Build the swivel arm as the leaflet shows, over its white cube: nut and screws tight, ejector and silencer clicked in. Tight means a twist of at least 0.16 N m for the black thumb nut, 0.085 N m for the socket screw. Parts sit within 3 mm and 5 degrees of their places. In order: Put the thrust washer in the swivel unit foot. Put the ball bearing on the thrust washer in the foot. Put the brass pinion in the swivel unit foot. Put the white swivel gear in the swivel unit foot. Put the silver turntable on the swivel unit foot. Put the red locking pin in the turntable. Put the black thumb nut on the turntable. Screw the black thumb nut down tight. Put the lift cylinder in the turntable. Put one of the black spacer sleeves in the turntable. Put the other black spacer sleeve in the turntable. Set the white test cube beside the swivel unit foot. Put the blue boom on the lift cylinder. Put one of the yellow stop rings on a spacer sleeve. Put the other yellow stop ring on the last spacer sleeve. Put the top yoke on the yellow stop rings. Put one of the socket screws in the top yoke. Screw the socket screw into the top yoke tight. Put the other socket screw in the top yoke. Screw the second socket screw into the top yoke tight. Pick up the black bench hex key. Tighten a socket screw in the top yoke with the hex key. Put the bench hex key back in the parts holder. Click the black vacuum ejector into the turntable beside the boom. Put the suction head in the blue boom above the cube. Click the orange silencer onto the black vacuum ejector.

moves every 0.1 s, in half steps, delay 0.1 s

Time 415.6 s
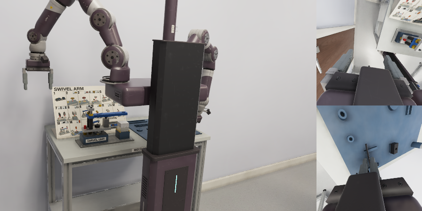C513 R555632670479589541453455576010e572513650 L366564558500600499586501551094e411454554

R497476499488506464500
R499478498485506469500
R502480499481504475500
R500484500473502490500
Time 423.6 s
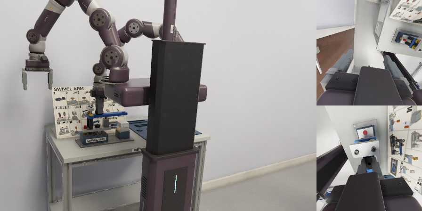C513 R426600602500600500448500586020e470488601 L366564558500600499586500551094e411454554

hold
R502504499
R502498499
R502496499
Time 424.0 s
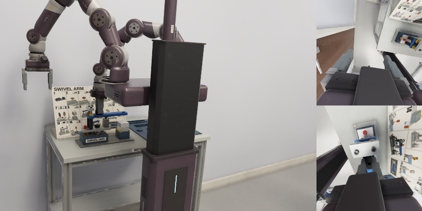C513 R426600602500600500448500586020e470488601 L366565558500600499586500551094e411454554

R502494499
hold
hold
hold
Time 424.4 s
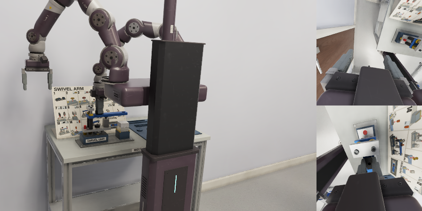C513 R426599602500600499448501586020e470487601 L365565558500600499586500551094e411454554

hold
R502498499
R502500499
R502500499
R502500499
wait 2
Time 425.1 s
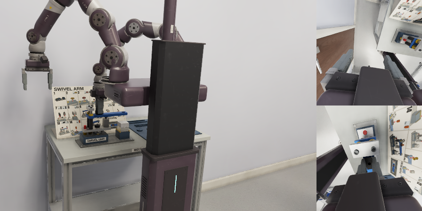C513 R426600602500600500448500586020e470488602 L366565558500600499586500551094e411454554

R502500499500498500515
R502500499500498500508
R502500499500500500500
hold
R504488501
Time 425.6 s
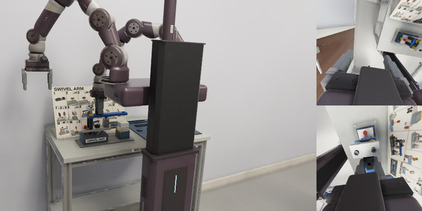C513 R426600602500600500448500585028e469488601 L365565558500600499586500551094e411454554

R504470501
R516464516
R538474544
R556488570500500500514
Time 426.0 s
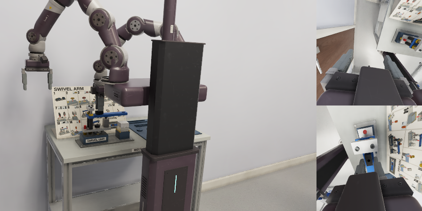C513 R427595604500600500448500585028e472484602 L365565558500600499586500551094e411454554

R567502585
R571512590
R571516588
R572516587
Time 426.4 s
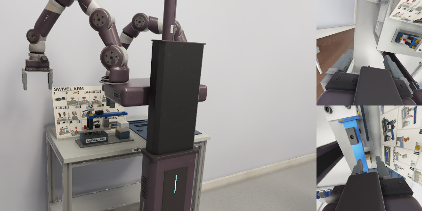C513 R442595623499600499448501585042e479479616 L366565558500600499586500551094e411454554

R572516587
R573518589
R571518590
R573520589
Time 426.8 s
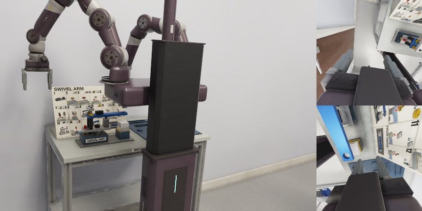C513 R454599640499600499448501585042e484480626 L365565558500600499586500551094e411454554

R573520589
R573518589
R573518589
R572520587
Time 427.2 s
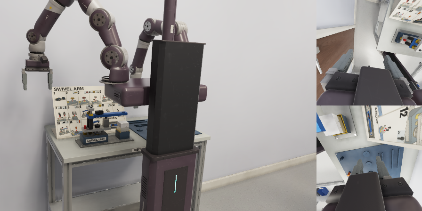C513 R469603660499600499448501585042e493483640 L365565558500600499586500551094e411454554

R572520587
R573518589
R571518590
R573520589
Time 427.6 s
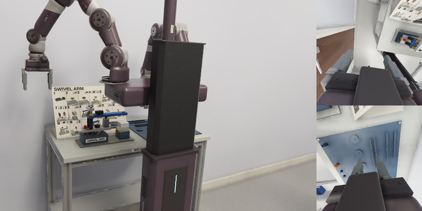C513 R484607680499600499448501585042e502488652 L366565558500600499586500551094e411454554

R571518590
R571518590
R573520589
R573520589
